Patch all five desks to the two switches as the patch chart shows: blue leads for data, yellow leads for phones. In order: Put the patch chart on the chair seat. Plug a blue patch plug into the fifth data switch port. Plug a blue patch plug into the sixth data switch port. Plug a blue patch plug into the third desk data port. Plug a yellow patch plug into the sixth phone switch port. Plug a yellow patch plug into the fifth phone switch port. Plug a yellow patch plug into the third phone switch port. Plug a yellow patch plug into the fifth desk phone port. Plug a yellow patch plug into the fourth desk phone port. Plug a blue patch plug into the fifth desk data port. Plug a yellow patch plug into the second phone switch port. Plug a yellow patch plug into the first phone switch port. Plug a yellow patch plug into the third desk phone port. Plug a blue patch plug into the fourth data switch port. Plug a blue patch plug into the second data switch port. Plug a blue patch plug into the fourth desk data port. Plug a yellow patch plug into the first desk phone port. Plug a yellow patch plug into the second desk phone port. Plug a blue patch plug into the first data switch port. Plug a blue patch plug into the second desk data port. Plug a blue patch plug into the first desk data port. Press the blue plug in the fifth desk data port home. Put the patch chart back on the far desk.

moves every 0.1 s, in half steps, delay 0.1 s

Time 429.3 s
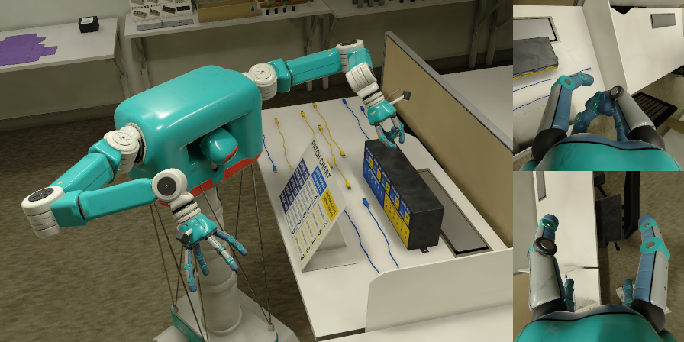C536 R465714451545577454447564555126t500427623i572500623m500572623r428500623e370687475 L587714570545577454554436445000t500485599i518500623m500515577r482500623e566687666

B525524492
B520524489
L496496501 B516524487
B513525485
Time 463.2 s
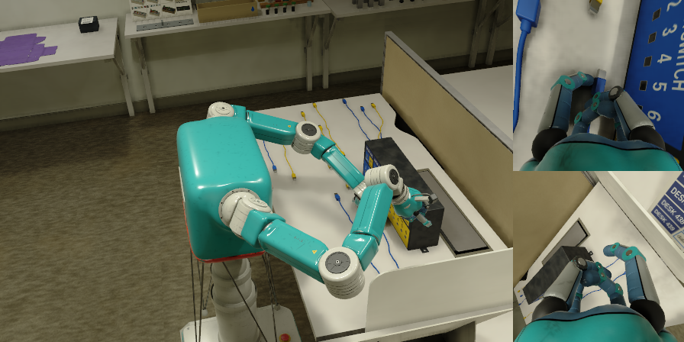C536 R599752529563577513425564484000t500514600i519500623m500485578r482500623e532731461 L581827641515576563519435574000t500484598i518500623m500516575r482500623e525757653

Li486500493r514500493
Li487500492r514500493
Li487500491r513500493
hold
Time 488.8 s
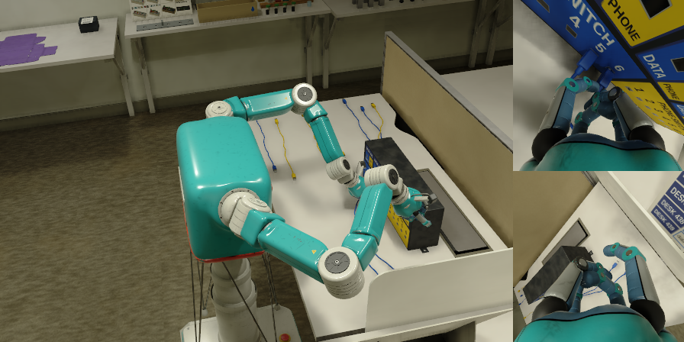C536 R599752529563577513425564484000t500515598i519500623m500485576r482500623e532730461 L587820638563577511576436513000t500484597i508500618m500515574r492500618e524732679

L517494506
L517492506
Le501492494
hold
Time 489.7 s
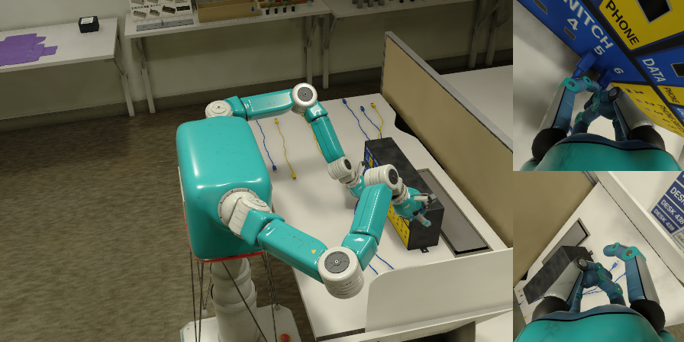C536 R599752529563577513425564484000t500515598i519500623m500485576r482500623e532730461 L587820638562577511576437513000t500484597i508500617m500515574r492500618e524732678

L494490501
hold
hold
Lr513500491
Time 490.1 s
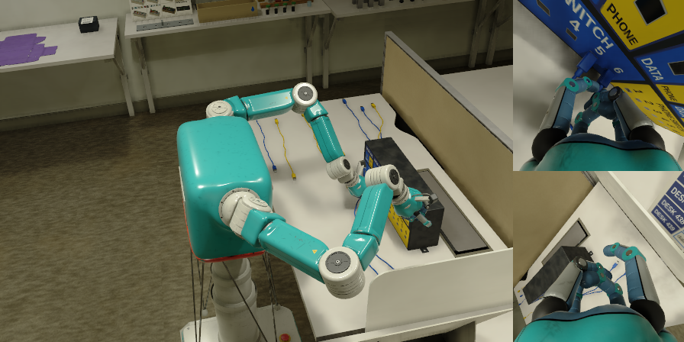C536 R599752529563577513425564484000t500515599i519500623m500484576r482500623e532730461 L587819638563577512575436514000t500484597i508500618m500515574r492500619e524731679

Li503500499r498500499
Li507500500r493500500
hold
L498498500i508500500r493500499
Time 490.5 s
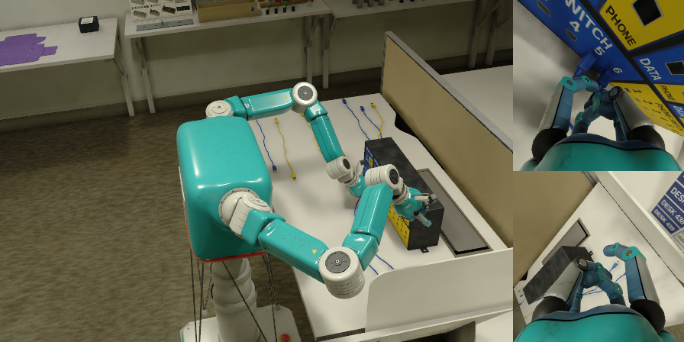C536 R599752529563577513425564484000t500515598i519500623m500485576r482500623e532730461 L586819638563577512575436514000t500484597i511500617m500515574r489500618e524731679

Lt500493488i508500504r492500503
Li504500504r495500504
Li500500503r500500503
Li500500502r501500502
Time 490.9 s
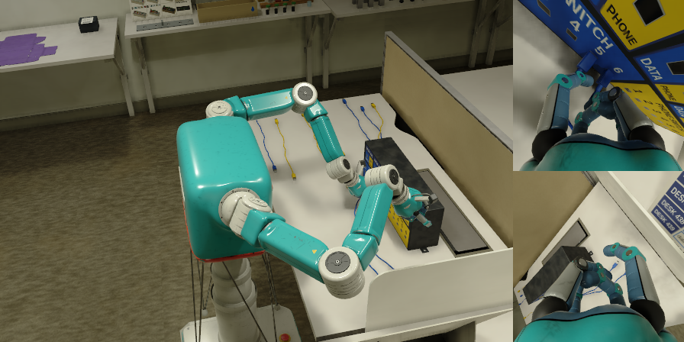C536 R599752529563577513425564484000t500515599i519500623m500485576r482500623e532730461 L586819638563577512575436514000t500484597i519500621m500515574r481500621e524731679

Li500500502
Lr500500501
Lr500500501
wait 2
L480488496
L459476491500502500500
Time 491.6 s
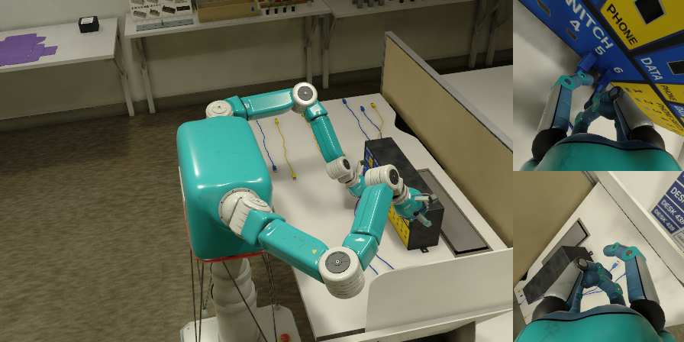C536 R599752529563577513425564484000t500515598i519500623m500485576r482500623e532730461 L586819638563577512575436514000t500484597i519500623m500516573r482500623e524731679

L445458478500516500500e492464517
L440448467500528500500e490452520
Re498500500 L444450466500532500500e486454519
L459452471500530498500t500492488e486456517
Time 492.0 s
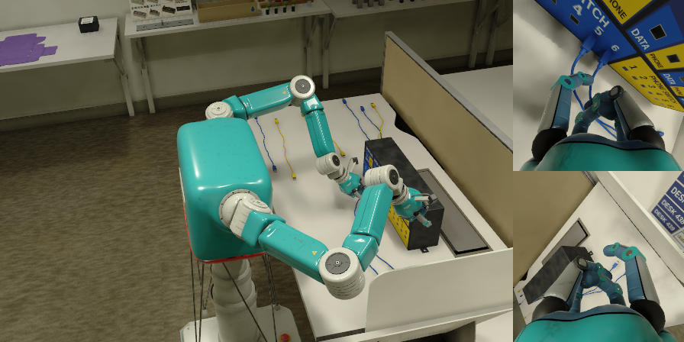C536 R599752529563577513425564484000t500515599i519500623m500485576r482500623e532731461 L576812634564577505577436505000t500484597i519500623m500516573r482500623e522724683

L468470479500524500500
L479478485500516502500
L490484492500508500500
L493494496
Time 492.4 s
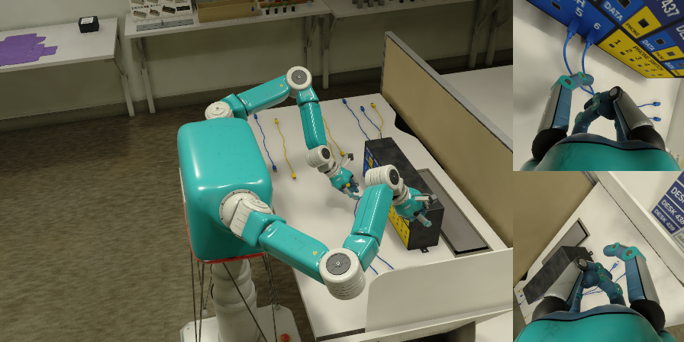C536 R599752529563577513425564484000t500515598i519500623m500485576r482500623e532731461 L569805628564577493576436492000t500484597i519500623m500516573r482500623e520718686

hold
hold
B500500499
B499500491
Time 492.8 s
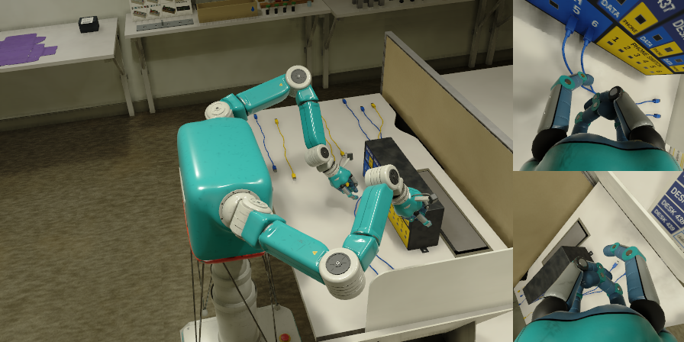C536 R599752529563577513425564484000t500515598i519500623m500485576r482500623e532731461 L568805628564576492576436491000t500484598i519500623m500516573r482500623e520717686

B498500475
L498496498 B497500458
R495496495 B497498445
L500498498 B496497438
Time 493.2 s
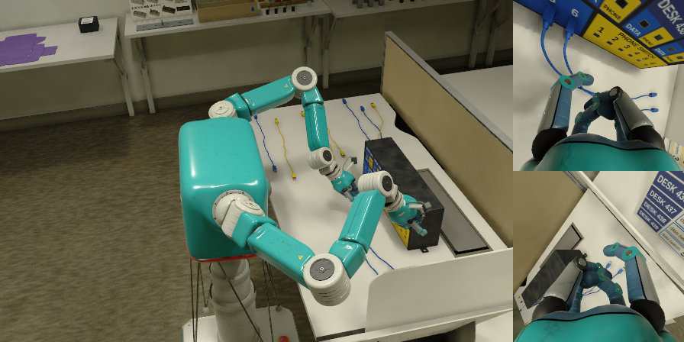C536 R593751518564577508424564490000t500515598i519500623m500485576r482500623e523731457 L570805619563576487575435484000t500484597i519500623m500515573r482500623e525717682

B496495433
B496493436
B496490443
B497488455
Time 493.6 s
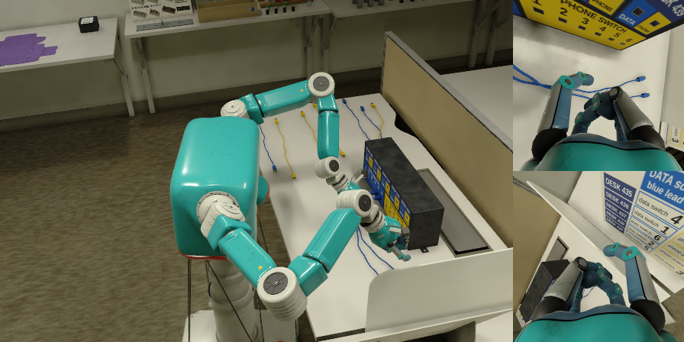C536 R577752495564577496423564504000t500515598i519500623m500485576r482500623e497731448 L573805599560576476571436471000t500484597i518500623m500516573r482500623e540718669

B498487470
hold
R500496504 L498496504m500501505
hold
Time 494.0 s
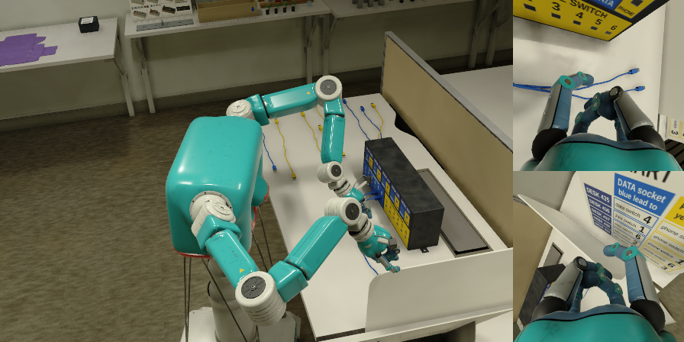C536 R570752488564577492424564509000t500515599i519500623m500484576r482500623e485731445 L573805592558577472569436467000t500484597i518500623m500516573r482500623e546718662

hold
hold
hold
hold
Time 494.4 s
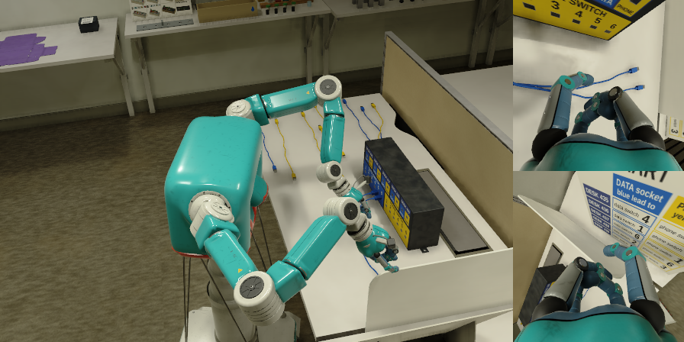C536 R569752488564577492424564509000t500515597i519500623m500485576r482500623e484731446 L573805591558577472569436466000t500484597i518500623m500515573r482500623e546717662

hold
hold
L502498480500512500500 B500500500
L503498455500524500500
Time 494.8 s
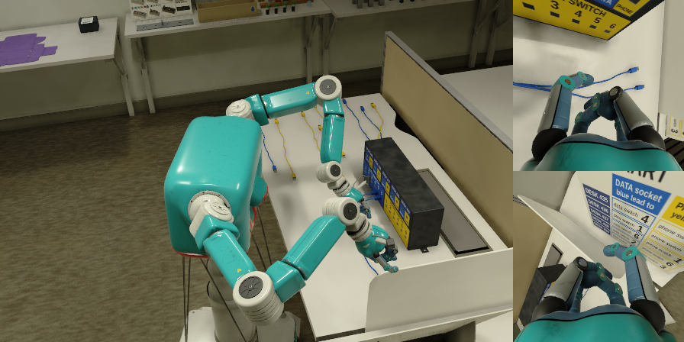C536 R569752488564577492424564509000t500515598i519500623m500485576r482500623e484731445 L573805591558577471568436466000t500484597i518500623m500516573r482500623e546717662

L500498436500538498500e502498468
R502498502 L507508429500548500500
R504500503 L511516426500552500500t500493488
L509518428500554500500
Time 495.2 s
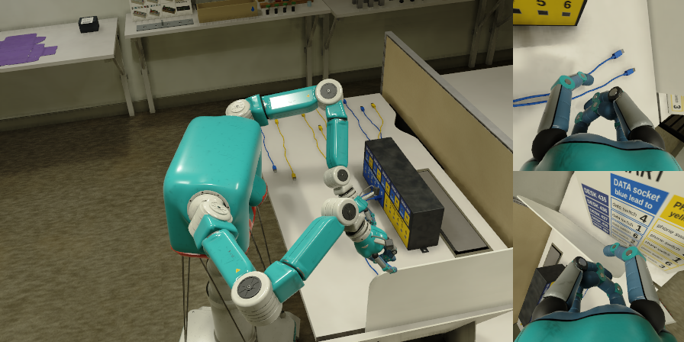C536 R569752488564577491424564510000t500515598i519500623m500485576r482500623e483731446 L573807576546577455555436446000t500484597i518500623m500515573r482500623e546718656

L507522427500554500500
L510526422500552500500
R500498500 L508532422500540500500
L505532429500528500500
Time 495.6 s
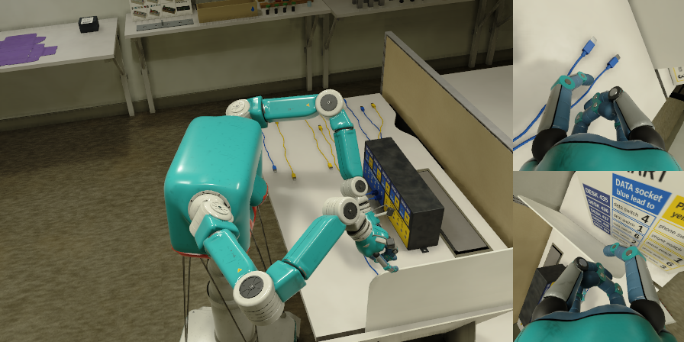C536 R569752488564577491424564509000t500515598i519500623m500485576r482500623e484731446 L576813559526577442531436429000t500484597i518500623m500516573r482500623e545719642

R496496499 L502534451500514500500
L503530473
R496498500 L501520490m500501505
hold
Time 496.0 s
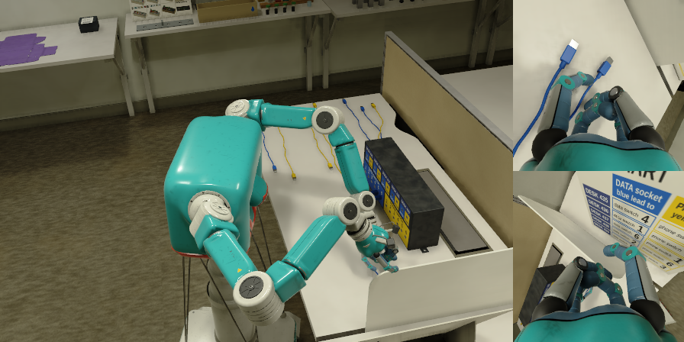C536 R569751488564577492424564509000t500515599i519500623m500484575r482500623e484731446 L577820550521577440524436427000t500484597i518500623m500516573r482500623e542725627

hold
hold
hold
hold
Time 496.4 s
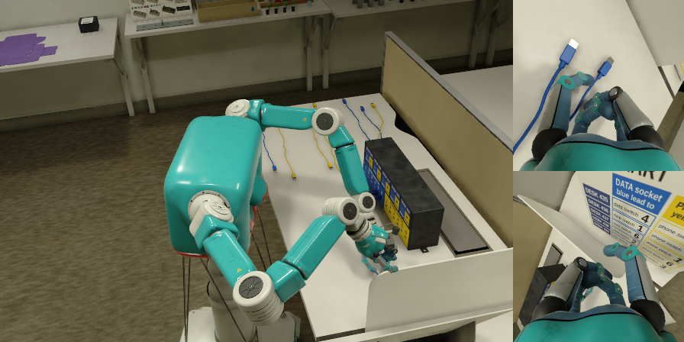C536 R569752488564577492424564509000t500515597i519500623m500485576r482500623e484731445 L577821550521577440524436427000t500484597i518500623m500515573r482500623e542726626

hold
L498496500500502500500
hold
hold
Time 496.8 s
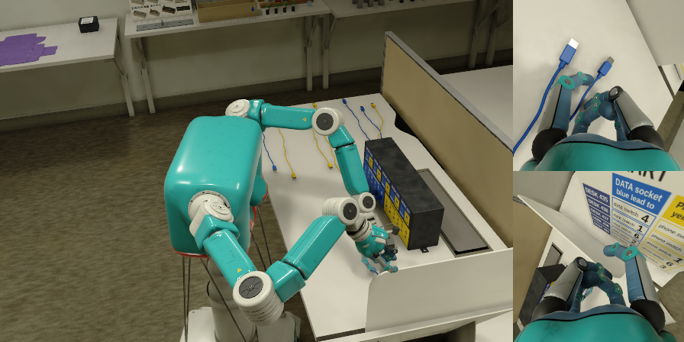C536 R569752488564577492424564509000t500515598i519500623m500485575r482500623e484731445 L577821550520577439524436427000t500484597i518500623m500516573r482500623e542726626

L504506483e494518485
L508518465e488534469
R500496498 L507526461e485542462
L510522467e483540464
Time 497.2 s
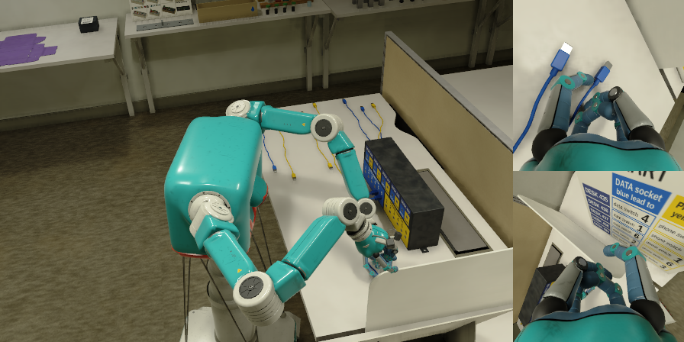C536 R569751488564577492424564509000t500515598i519500623m500484575r482500623e484732445 L578823545520577439524436427000t500484596i518500623m500515573r482500623e541730623

L503520477e487532473
L502508486e492520485
L499502494e497510494
L500498498e498502498
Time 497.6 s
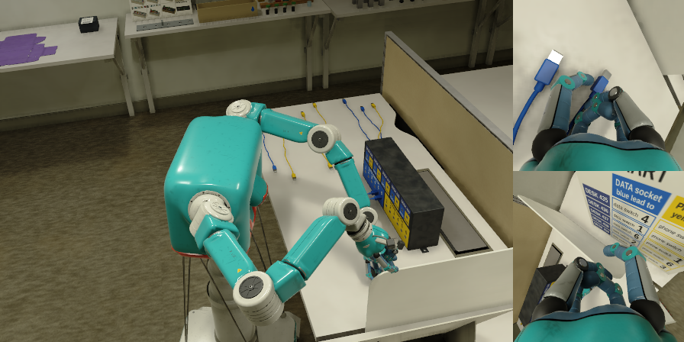C536 R569752488564577492424564509000t500515598i519500623m500485576r482500623e484731445 L579827541520577439524436427000t500484597i518500623m500516573r482500623e538737617

Le500502500
L500498500
Lr499500500
hold
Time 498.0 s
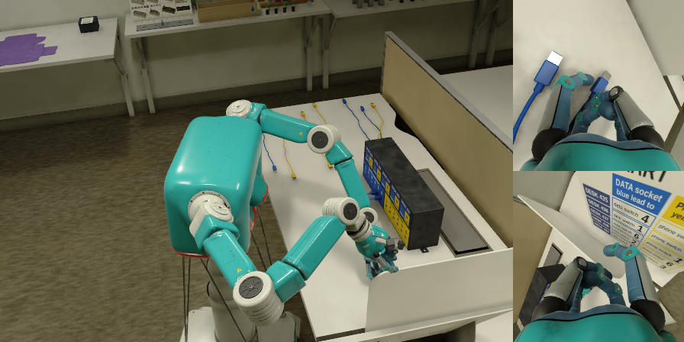C536 R569752488564577492424564509000t500515599i519500623m500484575r482500623e484731445 L579828540520577439524436427000t500484597i518500623m500516573r482500623e538737617

hold
L498496500r499500501
hold
L498494500
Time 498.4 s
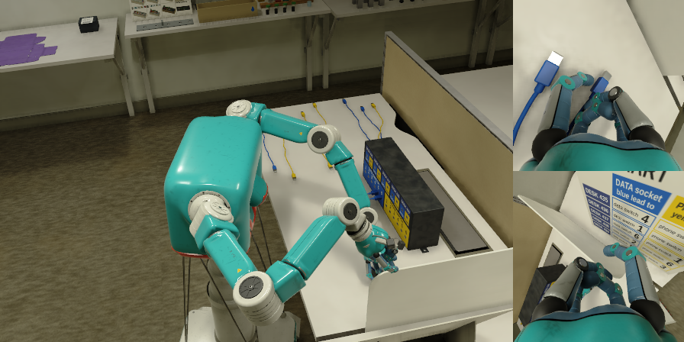C536 R569752488564577492424564509000t500515597i519500623m500485575r482500623e484731445 L579828540520577439524436427000t500484597i518500623m500516573r482500623e538737617

hold
L498498500
hold
Lr501500499
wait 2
L498494500
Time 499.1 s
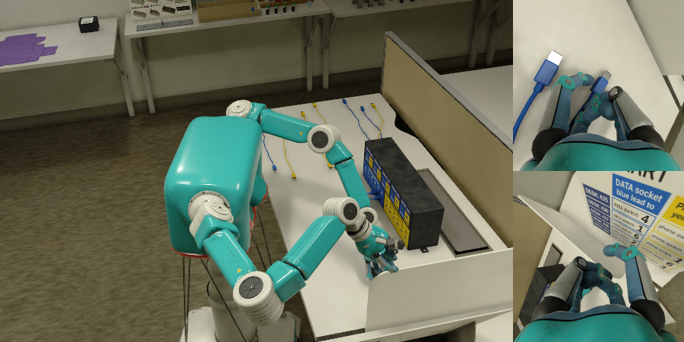C536 R569752488564577492424564509000t500515599i519500623m500484575r482500623e484731445 L579828541520577439524436427000t500484596i518500623m500516573r482500623e538737617

L498490498
hold
L498500500
hold
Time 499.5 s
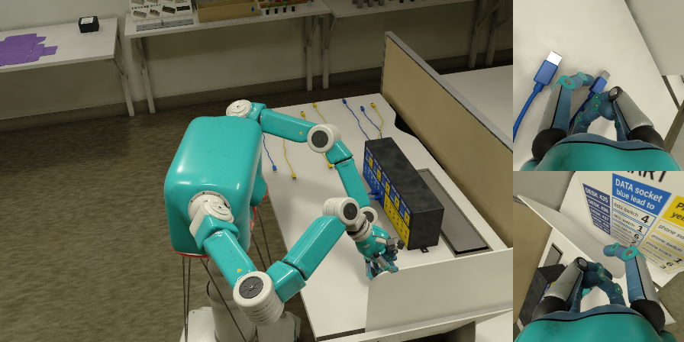C536 R569752488564577492424564509000t500515598i519500623m500485575r482500623e484731445 L579827540520577439524436427000t500484597i518500623m500516573r482500623e538736617

hold
hold
hold
L500492500
L500488500i501500501
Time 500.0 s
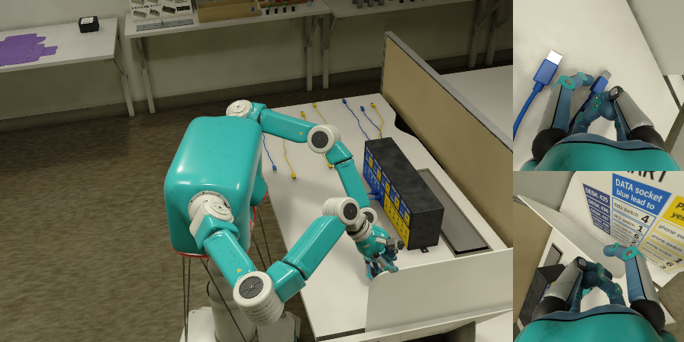C536 R569752488564577492424564509000t500515599i519500623m500484575r482500623e484731445 L579828540520577439524436427000t500484597i518500623m500516572r482500623e538737617

hold
hold
Li499500500
Li499500499
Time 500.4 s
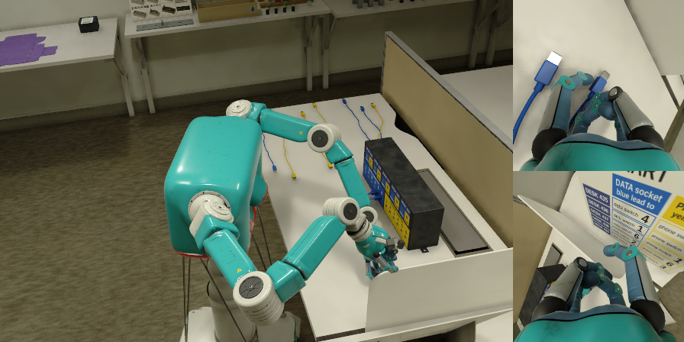C536 R569752488564577492424564509000t500515597i519500623m500485575r482500623e484731445 L579827540520577439524436427000t500484597i519500624m500516573r482500623e538736617

hold
L500498500
L500500500
hold
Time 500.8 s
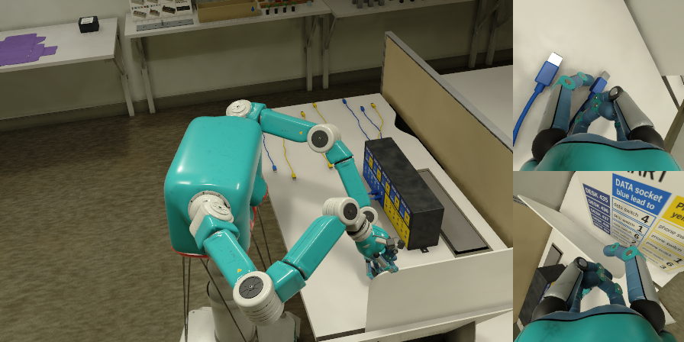C536 R569752488564577492424564509000t500515598i519500623m500484575r482500623e484731445 L579827540520577439524436427000t500484597i518500623m500516572r482500623e538736617

L498498500
L498498500
hold
hold
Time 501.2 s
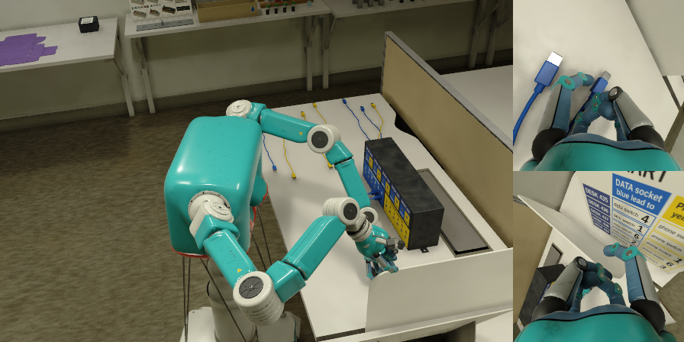C536 R569752488564577492424564509000t500515598i519500623m500484575r482500623e484731445 L579827540520577439524436427000t500484596i518500623m500516573r482500623e538737617

hold
Li491500499r509500499
Li486500494r513500494
Li486500493r514500493
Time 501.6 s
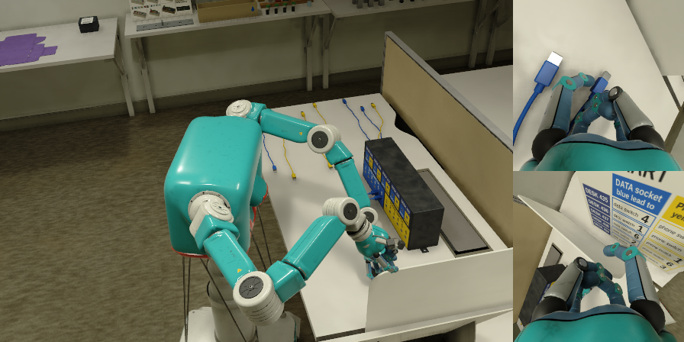C536 R569752488564577492424564509000t500515598i519500623m500485575r482500623e484731445 L579827540520577439524436427000t500484597i514500623m500516573r486500622e538737617

Li486500492r514500492
Li486500492r514500492
hold
hold
